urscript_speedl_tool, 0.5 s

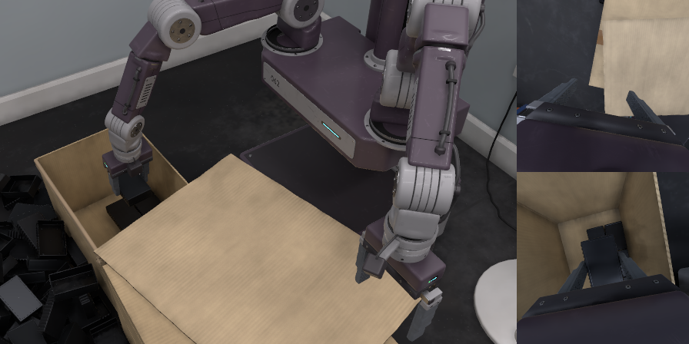R -332 1053 1028, -14 97 22, 81 -1 59, 69. L 203 762 485, 0 100 0, -54 0 84, 110. Camera 1257, 0 70 71, 100 0 0

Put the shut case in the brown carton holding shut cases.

speedl(in_tool([-0.046, 0.001, 0.179, 0.00, 0.00, 0.00]), a=5) # right
rq_move(118) # right
speedl(in_tool([0.000, 0.000, 0.000, 0.00, 0.00, 0.00]), a=5) # left
rq_move(0) # left
